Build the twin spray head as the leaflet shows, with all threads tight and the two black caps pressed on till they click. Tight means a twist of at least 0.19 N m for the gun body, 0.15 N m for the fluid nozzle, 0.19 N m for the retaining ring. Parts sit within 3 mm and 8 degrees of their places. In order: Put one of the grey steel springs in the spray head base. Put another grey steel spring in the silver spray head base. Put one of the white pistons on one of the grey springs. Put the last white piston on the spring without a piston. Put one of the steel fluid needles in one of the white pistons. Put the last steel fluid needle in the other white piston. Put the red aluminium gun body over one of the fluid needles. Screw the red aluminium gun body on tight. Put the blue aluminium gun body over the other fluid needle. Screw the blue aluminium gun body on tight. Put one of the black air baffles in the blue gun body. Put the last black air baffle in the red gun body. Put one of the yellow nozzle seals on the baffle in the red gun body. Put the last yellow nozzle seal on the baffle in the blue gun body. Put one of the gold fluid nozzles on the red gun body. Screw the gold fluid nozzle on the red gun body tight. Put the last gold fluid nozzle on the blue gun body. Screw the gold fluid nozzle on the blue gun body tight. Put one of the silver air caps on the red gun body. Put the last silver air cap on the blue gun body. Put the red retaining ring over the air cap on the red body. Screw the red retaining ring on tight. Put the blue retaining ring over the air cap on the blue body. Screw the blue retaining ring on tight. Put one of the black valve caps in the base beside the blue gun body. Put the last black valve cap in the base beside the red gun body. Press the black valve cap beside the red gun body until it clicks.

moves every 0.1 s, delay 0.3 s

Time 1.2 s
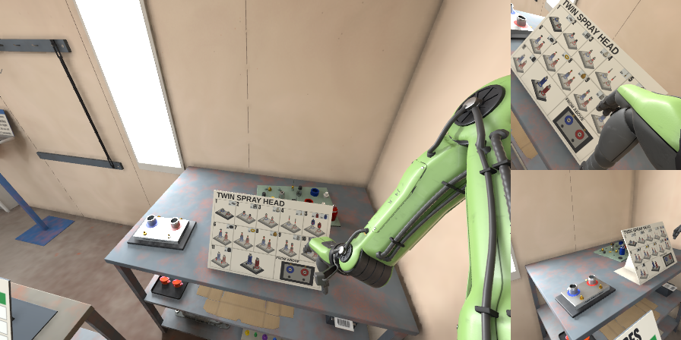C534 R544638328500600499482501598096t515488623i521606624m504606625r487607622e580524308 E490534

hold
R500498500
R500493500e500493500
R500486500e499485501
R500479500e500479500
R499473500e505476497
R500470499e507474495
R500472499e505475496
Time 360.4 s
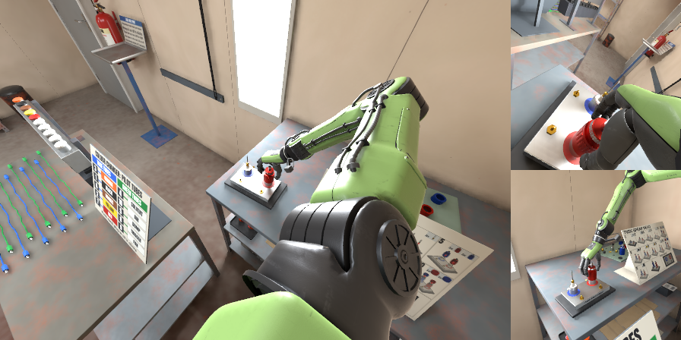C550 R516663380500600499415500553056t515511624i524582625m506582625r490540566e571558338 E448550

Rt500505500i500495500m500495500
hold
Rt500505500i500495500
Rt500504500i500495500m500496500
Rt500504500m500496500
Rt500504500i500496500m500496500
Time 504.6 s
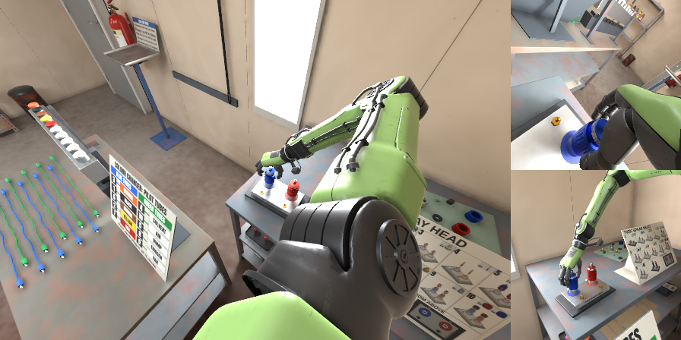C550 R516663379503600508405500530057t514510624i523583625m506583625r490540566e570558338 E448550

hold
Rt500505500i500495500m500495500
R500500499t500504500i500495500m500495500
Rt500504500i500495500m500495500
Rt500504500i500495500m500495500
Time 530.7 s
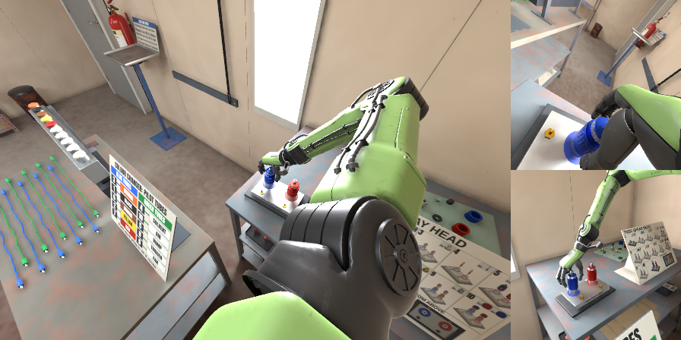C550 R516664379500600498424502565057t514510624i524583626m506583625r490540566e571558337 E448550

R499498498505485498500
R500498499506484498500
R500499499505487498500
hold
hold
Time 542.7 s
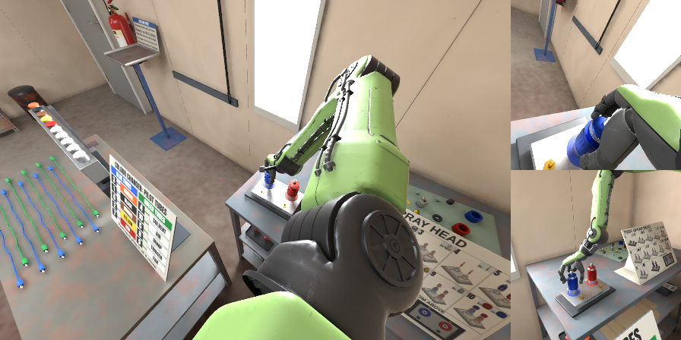C550 R516664379489599500490499600057t515511624i524583626m506583625r490540564e557551345 E448550

R498500500500484493500
R499499500499484496500
R500499499499484498500
R501499499500484499500
R501500499501483499500
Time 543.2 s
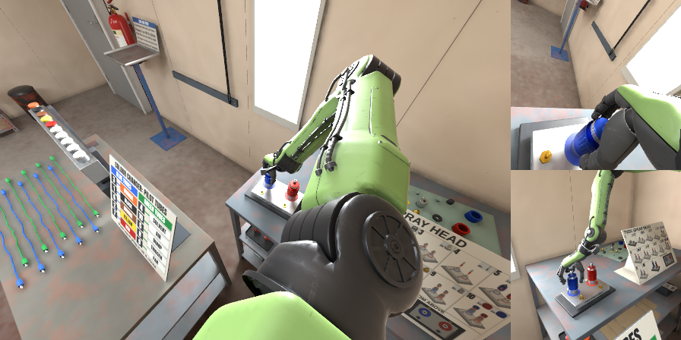C550 R516664379499600499470501595057t515510624i523583626m506583625r490540566e557551345 E448550

R500501499501483499500
R499501500501484498500
R499501500500484499500
R500502500499484501500
R501501500497484503500
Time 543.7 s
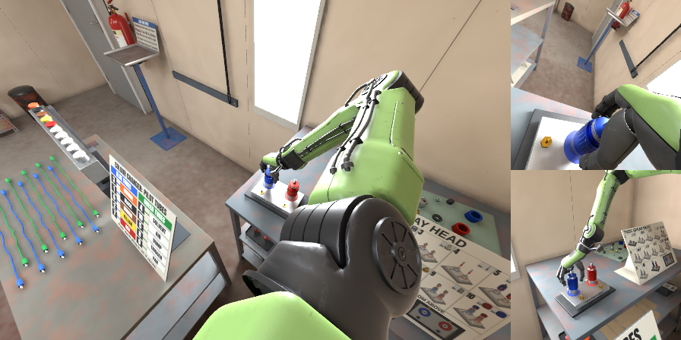C550 R516664379502600500444501583057t515510624i523583626m506583625r490540566e568556339 E448550

R501499500497484503500
R500498500499484501500
R499498500502484500500
R499497499504484499500
R500498499504484498500
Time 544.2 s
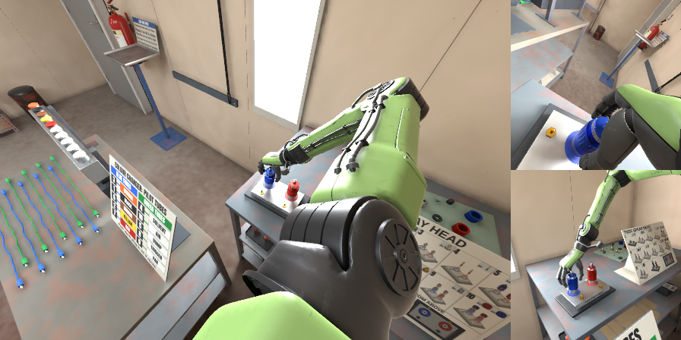C550 R516665379500600497422502563057t515510624i523583626m506583625r490540566e571558338 E448550

R500498499505484498500
R500499499506484498500
R499499499505488498500
R500499499502494499500
hold
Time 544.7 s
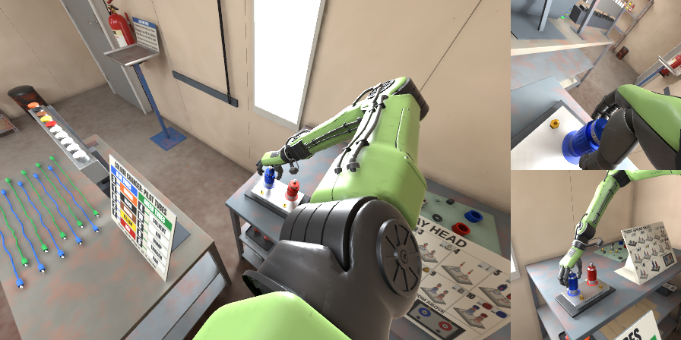C550 R516663379502600505407500538057t515510624i523583626m506583625r490540566e571558338 E448550

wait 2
Rt500505500i500496500m500495500
hold
Rt500505500i500496500m500495500
Rt500504500i500495500m500495500
Rt500504500i500495500m500495500
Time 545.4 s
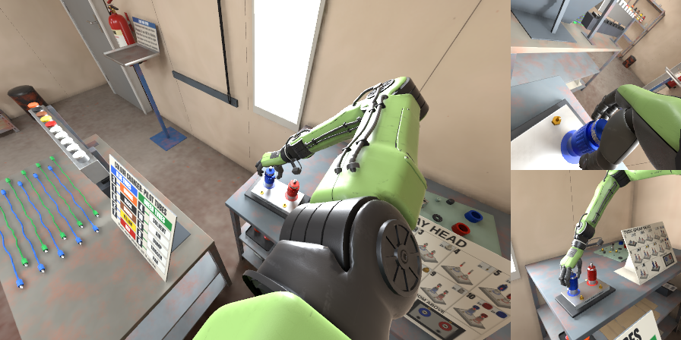C550 R516663378503600508405500530055t515511624i523582626m506582625r490540566e571558338 E448550

Rt500504500i500494500m500495500
Rt500504500i500494500m500495500
Rt500499500i500494500m500499500
Rt500502499i500498499m500498499
Rt500509499i500496499m500496499r500500499
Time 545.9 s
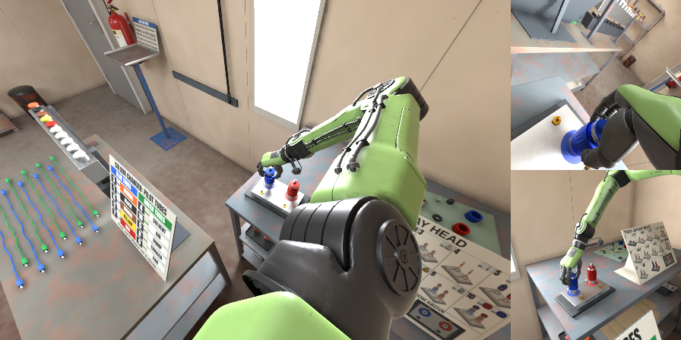C550 R516663378503600508405500530041t515518624i523574626m506574626r490540566e571558338 E448550

R500500500499503500500t501513498i500495498m500494498r500500497
R500500500497510501500
R500500500495515502500t501512498i499493499m500493498r500500497
R500501501494516503500r500500497
R500502501495516502500i499494499
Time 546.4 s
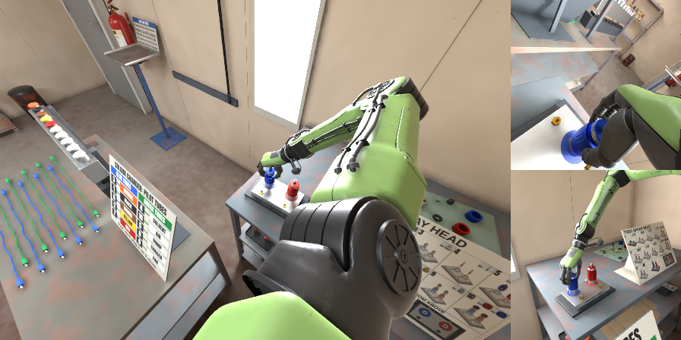C550 R516663379503600507406500533037t515519624i524571625m506572625r490540564e570558338 E448550

R501502501496516502500t503513498i499494499r500500497
R500502500497516501500t503515498i499493499
R500503500499517499500t503516497m499493498r500501497
R500503499502517497500t503517496i499492498m499492498
R500502499503516497500r500501498
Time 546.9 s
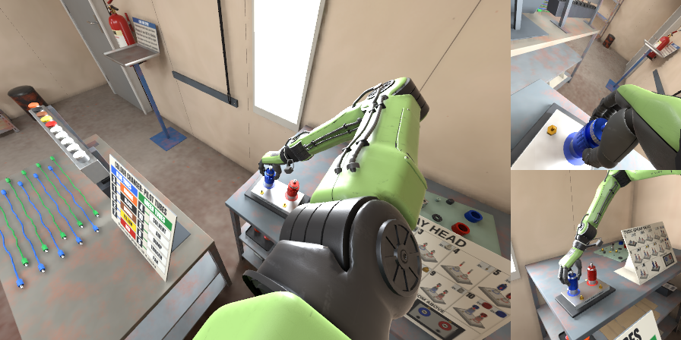C550 R516664379499600498419501558037t514519624i524571625m507572625r490540560e571558338 E448550

R500501499502516499500t503517497m500493499r500501499
R500500499501516501500
R501500499499516501500r500501499
R501500500498516501500
R500500500499516501500
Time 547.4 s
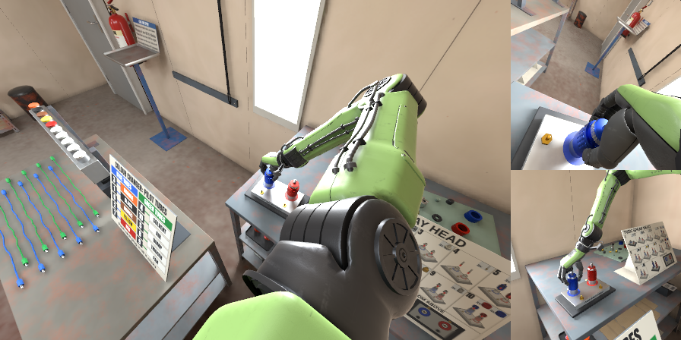C550 R516664379502600500439501580036t514519624i524570625m506571625r490542557e569557339 E448550

R499500500500517501500
R500500499500517501500
R500501499501516503500
R500501499500516505500
R501500499499516508500
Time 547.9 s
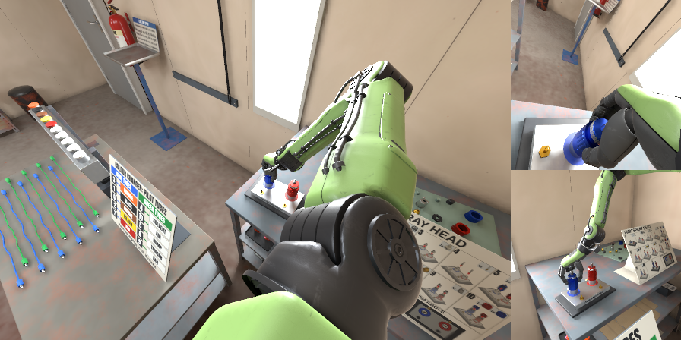C550 R516664379499600499465501594036t515519624i524570625m506571625r490543556e562553343 E448550

R501500499499513507500
Rt505517497i498492498r500501500
Rt502508499i499496499m500496499
R499500499500500500500t499500500i500499500m500499500r500499500
Rt499498500i501501500m500501500r500499500
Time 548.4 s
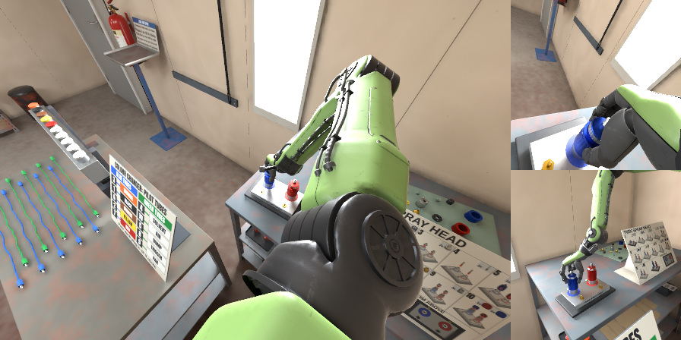C550 R516664379489599500490499600036t514520624i524571625m506572625r490543556e556551345 E448550

Rt499497500i500502500m500503500
Rt500496500i500504500m500504500
Rt500493500i500509500m500509500r500499502
Ri500509500m500508500r500499505
Rt501496500r500498506
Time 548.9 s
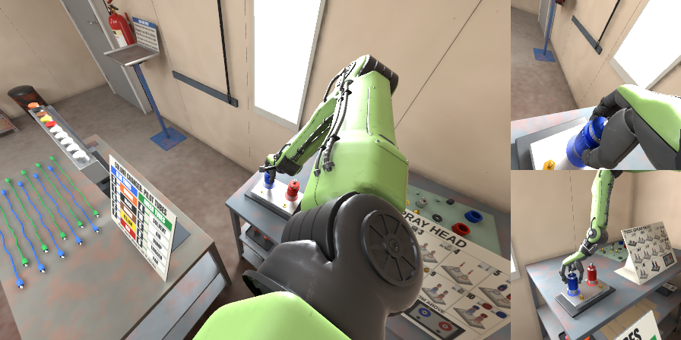C550 R516664379489599500491499600042t514517624i524573625m506575625r490542556e556551345 E448550

Rt501499500r500499506
Rr500499505
R499500500500496498500
R499500500501490494500r500500502
R499500500501486492500
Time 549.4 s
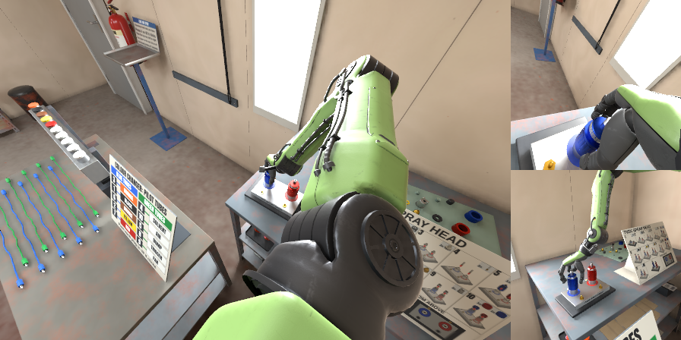C550 R516664379489599500490499600057t515511624i524583625m506583626r490540563e556551345 E448550

R499500500500484493500
R500499500499484496500
R500499500499484498500
R500499499500484499500
R500500499501484499500
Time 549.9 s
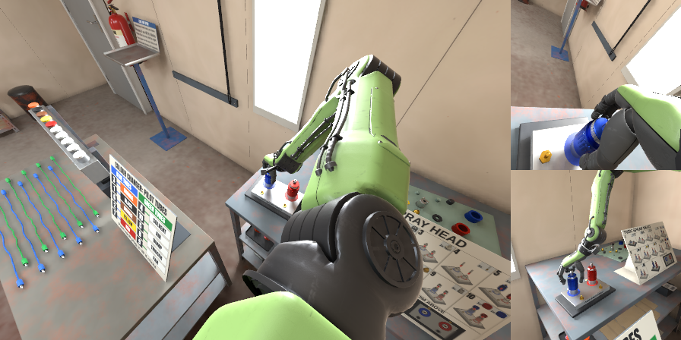C550 R516664379498600499473500596057t515511624i524583625m506583626r490540566e557551345 E448550

R499501499501484499500
R499501500501484499500
R499502500500484499500
R500502500499484501500
R501501500498484502500
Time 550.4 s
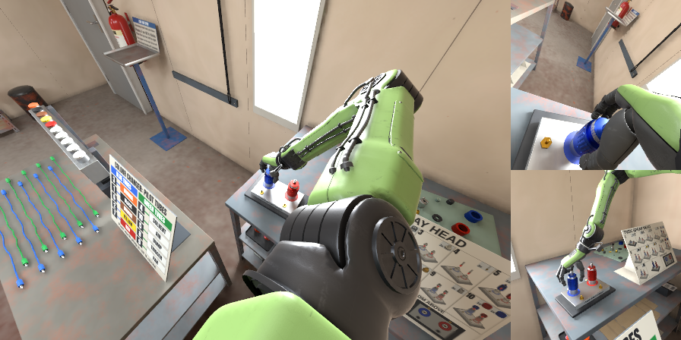C550 R516664379502600500444501583057t515511624i524583625m506583626r490540566e567555340 E448550

R501499500497484503500
R501498500499484502500
R500498500501484500500
R500498499503484499500
R499498499504484498500
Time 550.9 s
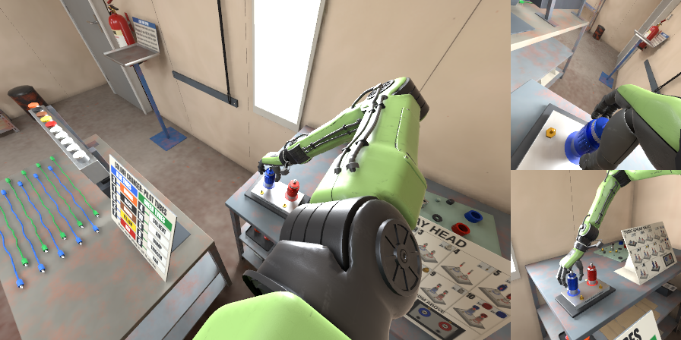C550 R516664379500600497422502563057t515511624i524583625m506583626r490540566e571558338 E448550

R499498499506484498500
R499498499506484497500
R500499498504488498500
R500500499502494499500
R500500499501498500500
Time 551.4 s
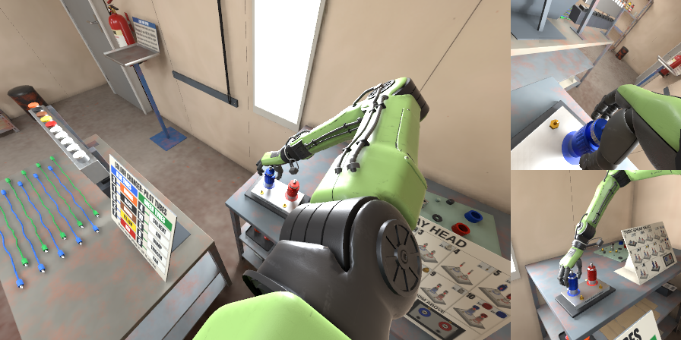C550 R516663379502600505408500538057t515511624i524583625m506583626r490540566e571558337 E448550

hold
hold
Rt500505500i500495500m501495500
hold
Rt500505500i500495500m500495500
Rt500504500i500495500m500495500
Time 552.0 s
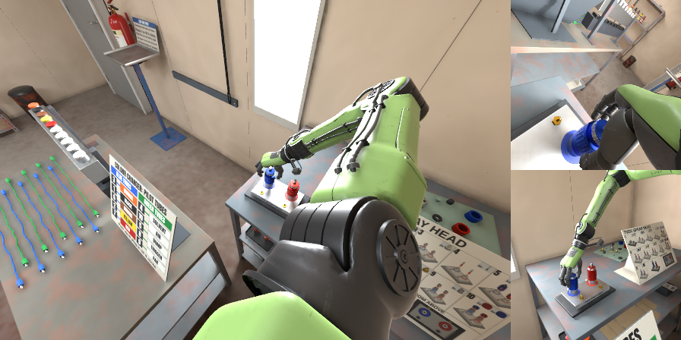C550 R516663378503600508405500530057t515511624i524583625m506583626r490540566e571558338 E448550

Rt500504500i500495500m500494500
Rt500504500i500494500m500495500
Rt500504500i500494500m500494500
Rt500499500i500494500m500499500
Rt500503500i499498500m500498499
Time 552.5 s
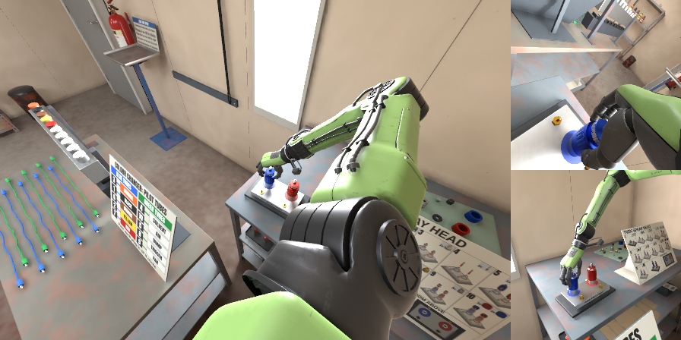C550 R516663378503600508405500530042t515517624i524575626m506575626r490540566e571558338 E448550

Rt501510499i499496499m500495498r500500498
R501500500499504500500t501517497i499494498m500493497r500500497
R500501501496510501500t501517497i499493498m500493498r500500497
R500501501495514502500t501517497i499491498m499491498r500500497
R500501501495516503500r500500497
R500502501495517502500r500500497
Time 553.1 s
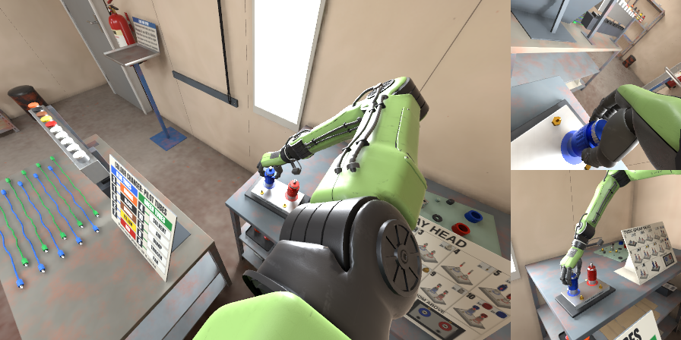C550 R516663378503600508405500532037t515519625i524571626m507572625r490540564e571558338 E448550

R500502501495517502500t503517497r500501497
R500503501497516501500
R500504500500516499500
R500503499502516498500r500501498
R500502499503517498500
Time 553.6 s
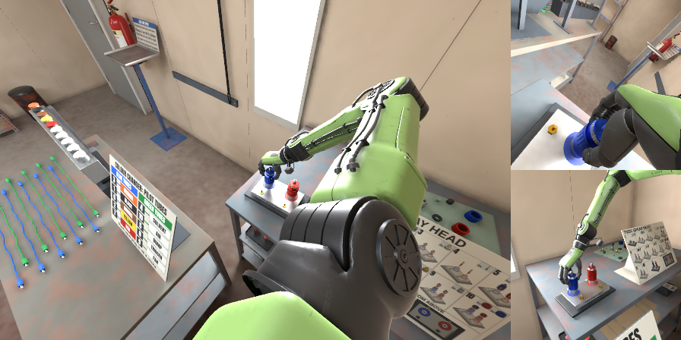C550 R516664379500600498417501556036t514519624i524570625m506571625r490540559e571558338 E448550

R501501499502516499500
R501501500500516500500r500501499
R501500500499516501500
R501500500498517502500
R501500500499517501500
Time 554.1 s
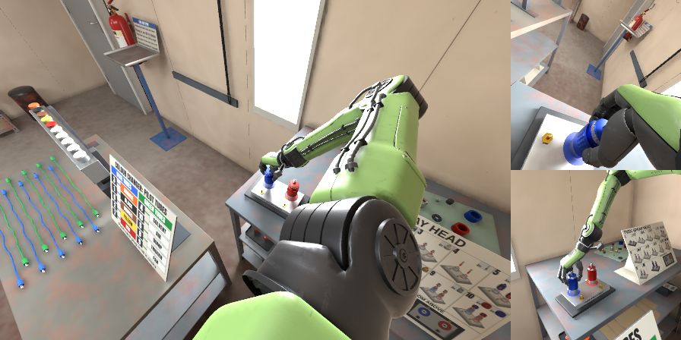C550 R516664379502600501437501578036t514519624i524570625m506571625r490542557e570557339 E448550

R501501500500516500500
R500501499500516501500
R500501499500516503500
R501501499500517506500
R502501499499516508500
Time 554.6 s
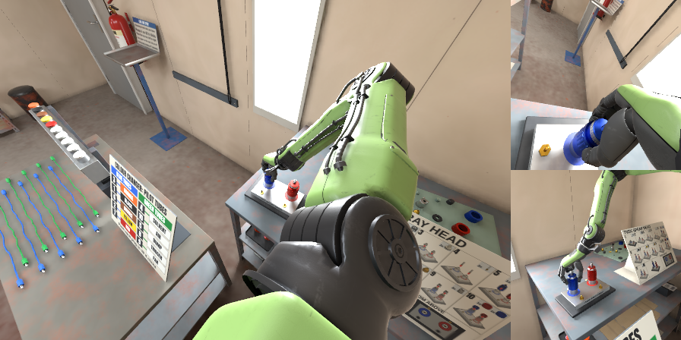C550 R516664379500600499462501593036t515519625i524570625m506571625r490543556e562553343 E448550

R501500499499513507500
R501500499
R500500499500502501500t502509499i499496499m500496499
Rt499500500i500499500m500499500
Rt500498500i500501500m500501500
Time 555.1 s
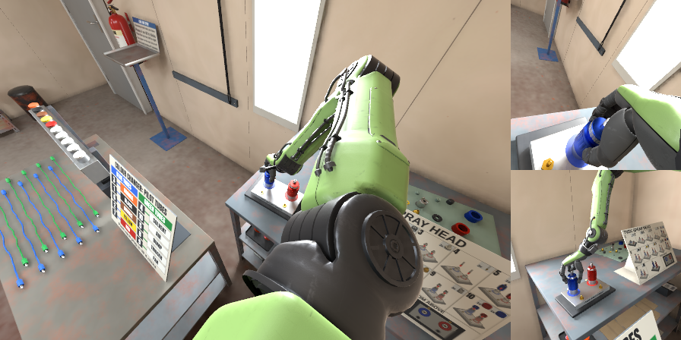C550 R516664379490599500489499599036t514520625i524570625m506572625r490543556e556551345 E448550

Rt500497500i500502500m500502500
Rt500496500i500504500m500504500
Rt500493500i500510500m500508500r500499502
Ri500510500m500509500r500499505
R500500500t501496500m501506500r500499505
Ri499502500r500499506
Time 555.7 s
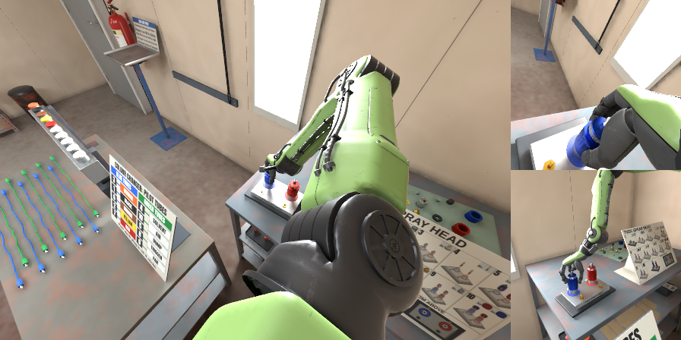C550 R516664379489599500490499600045t514515625i525575626m506576626r490543556e556551345 E448550

Rr500499505
R499500500500496498500r500499504
R499500500501490494500
R499500500501486492500
R498500500500484493500t500501500
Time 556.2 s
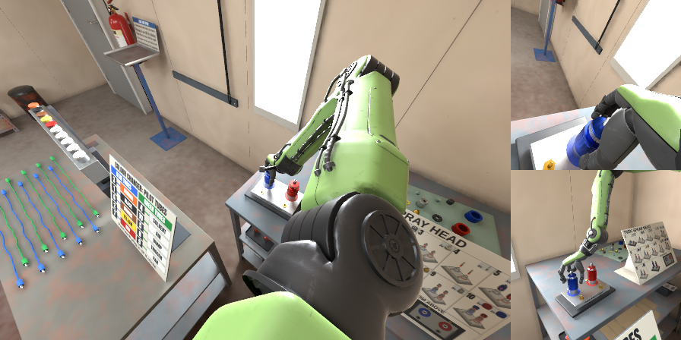C550 R516664379489599500490499600058t515510625i524583626m506583626r490541564e556551345 E448550

R499499500499484496500
R500499500499484498500
R501500499500484499500
R500500499501484499500
R499501499502484499500
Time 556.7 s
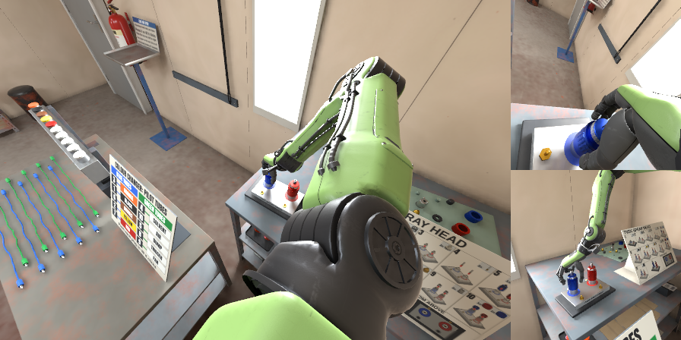C550 R516664379500600498465501594057t515511625i524583626m506583626r490540566e559551344 E448550

R499501500502484499500
R500502500500484499500
R501501500498484501500
R500500500497484502500
R500499501497484503500
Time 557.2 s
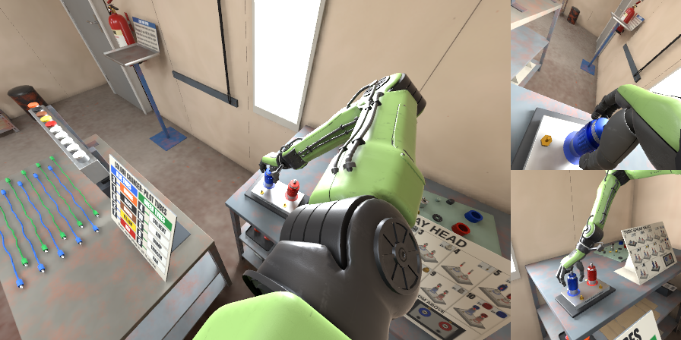C550 R516664379502600501439501580057t515511625i524583626m506583626r490540566e569557339 E448550

R500498500499484502500
R500498500502484500500
R500498499504484498500
R500498499504484498500
R499498499505484498500
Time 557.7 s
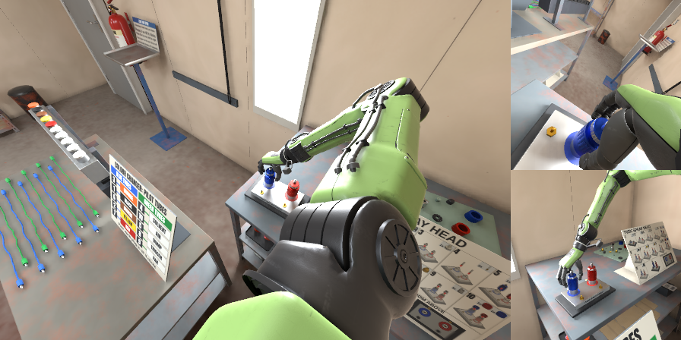C550 R516664379500600498419501559057t515511625i524583626m506583626r490540566e571558337 E448550

R499499499506484498500
R499499498504487498500
R500500499
hold
R500500500
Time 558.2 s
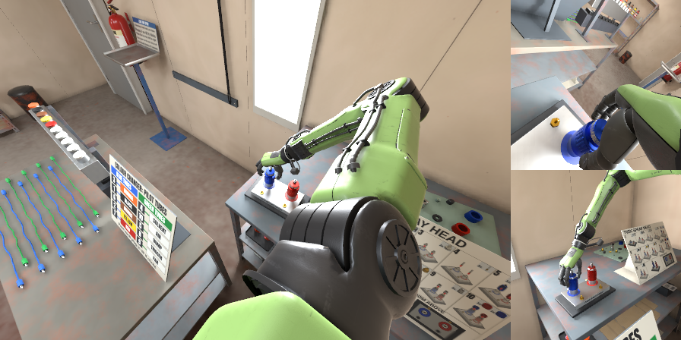C550 R516663379503600507406500533057t515511625i524583626m506583626r490540566e571558337 E448550

hold
Rt500504500i500496500m500495500
hold
Rt500504500i500496500m500494500
Rt500504500i500495500m500494500
Rt500504500i500495500m500494500
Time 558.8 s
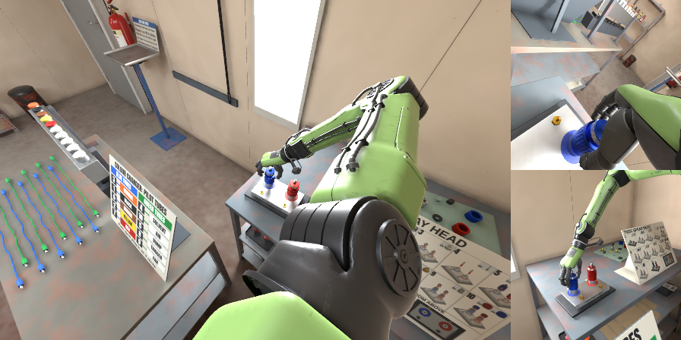C550 R516663379503600508405501530053t515513625i524581626m506581626r490540566e570558338 E448550

Rt500504500i500494500m500494500
Rt500504500i500494500m500494500
Rt500500499i500494500m500499500
Rt500503499i500498499m500497499
Rt500510499i500496499m500495498r500500499
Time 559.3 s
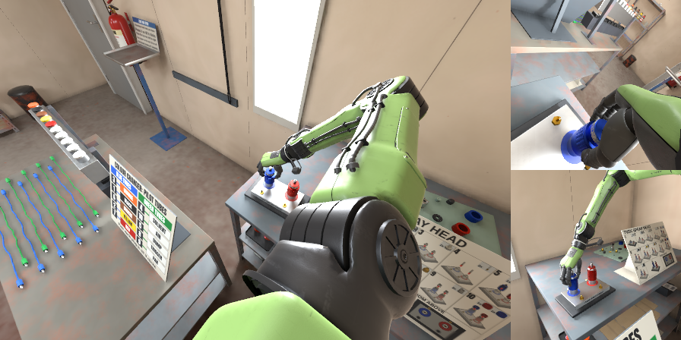C550 R516663378503600508405501530040t515518625i524573626m506573626r490540566e570558338 E448550

R500500500499503501500t501513498i499495498m500493497r500500497
R500500500497509502500
R500500500495514502500t501512498i499494499r500500497
R500501500495517502500r500500497
R500502501495517502500m499493498
R500502501496516502500t502512498r500500497
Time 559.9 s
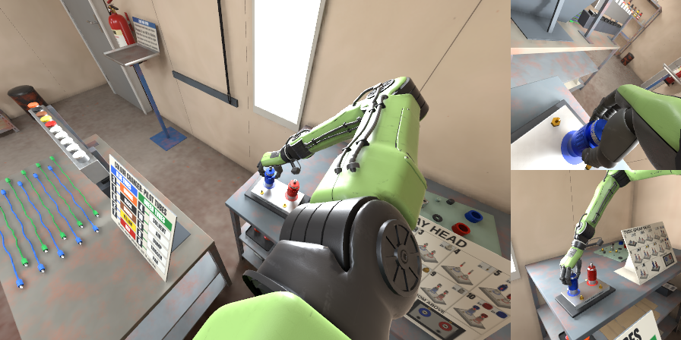C550 R516663379502600506406500535037t515519624i524571625m507572625r490540563e571558338 E448550

R501502500497516501500t503514498i499494499m500492499
R500503500499516499500t503516498i499493499r500501497
R500503499502516498500t503517497i499492498m500491498
R500502498503517497500
R501501498502517498500i499494499m500493498r500501499
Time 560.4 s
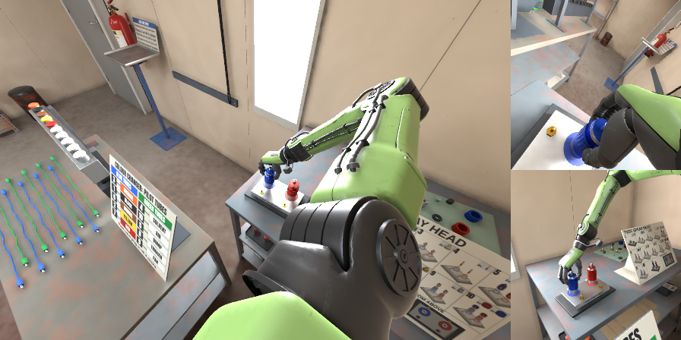C550 R516664379500600498421501561037t514519624i524571625m506571625r490540559e571558338 E448550

R501501499500516500500i499493499m500492498
R501500499499516502500
R501500499499516502500t504517497r500501499
R501500499499516501500
R500501499500516500500
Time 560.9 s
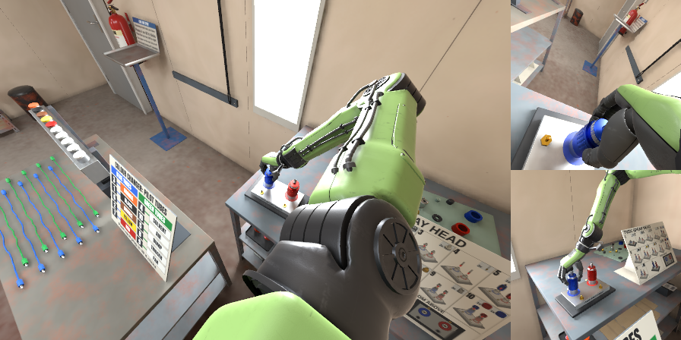C550 R516664379502600500440501580037t514519624i524570625m506571625r490542557e569556339 E448550

R500501499500516501500
R500501499500517503500
R501501499500517505500
R501501499499516507500
R501500499498512507500
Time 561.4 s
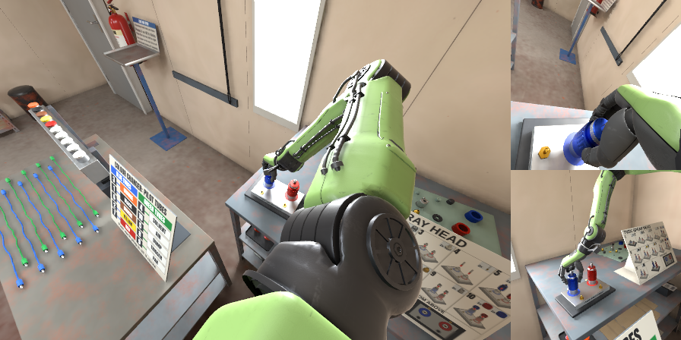C550 R516664379499600499467500594037t515519624i524571626m506571626r490543556e560552344 E448550

R500500499499506504500
R500500499t501508499i499496499m500495499
Rt499500500i500499500m500499500
Rt500498500i500501500m500501500
Rt500497500i500503500m500503500
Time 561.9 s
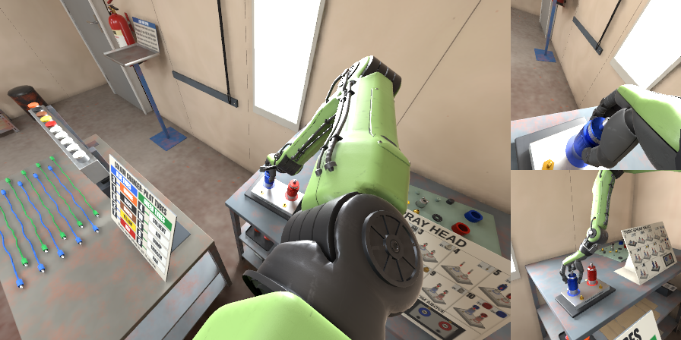C550 R516664379489599500490499599037t515519624i524571626m506571626r490543556e557551345 E448550

Rt500497500i500504500m500504500
Rt500493500i500509500m500509500r500499502
Ri500509500m500509500r500498506
Rm500506499r500498508
Rr500498506
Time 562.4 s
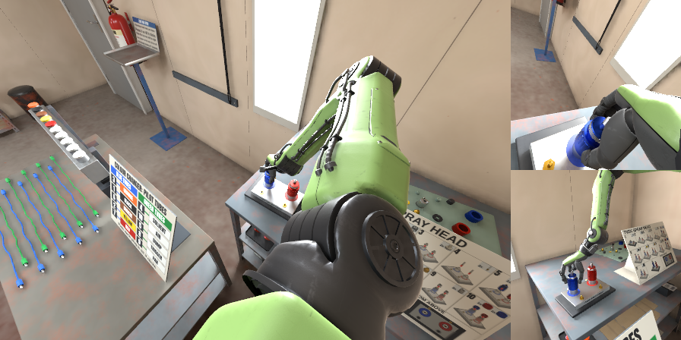C550 R516664379489599500490499599045t515516624i524575626m506576626r490543556e557551345 E448550

Rr500499504
R499500500500497498500
R498500500501491494500r500500502
R498500500501486492500t500501500
R499500500500484493500
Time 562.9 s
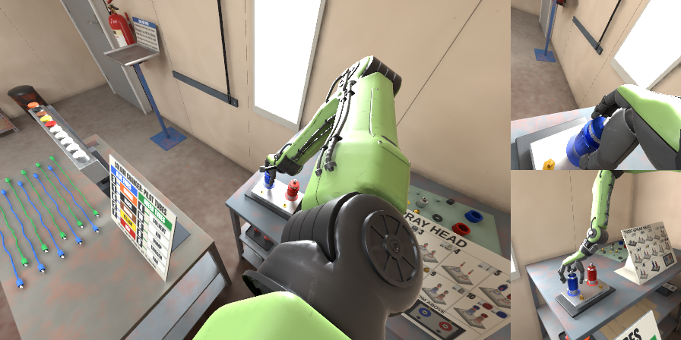C550 R516664379489599500490499599058t515510624i524583626m506583625r490540564e557551345 E448550

R500499500499484496500
R500499500499484498500
R500499499500484499500
R500500499501483499500
R499500499501483499500
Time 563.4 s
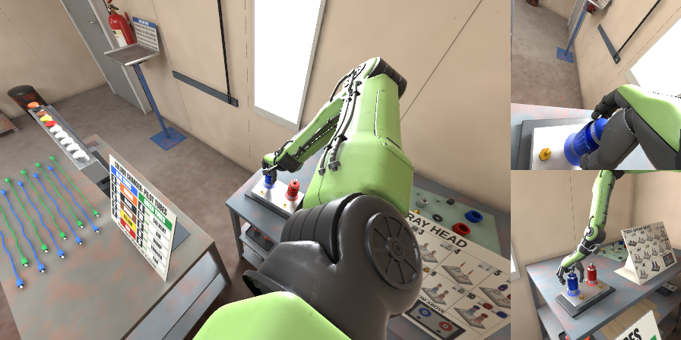C550 R516664379499600499465501594057t515511624i524583626m506583625r490540566e560552344 E448550

R500501500501484498500
R500501500500484499500
R500502500498484501500
R500501500497484502500
R500499501498484503500
